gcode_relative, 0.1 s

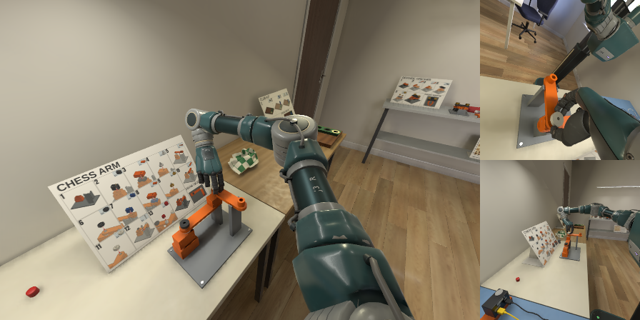R 513 -335 959, 0 0 -100, -91 42 0, 27, tips 15 26 124, 24 68 125, 6 67 125, -10 40 66, -21 40 59. Base. Head -44 33. Camera 118 -67 1367, 60 -58 -54, -70 -72 0

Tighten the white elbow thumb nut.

G91 G1 X-0.4 Y0.1 Z-0.2 A0.0 B0.0 C-2.0 S10.0
M100 (thumb) 0.0 -1.0 0.1
M100 (index) 0.0 -2.4 0.0
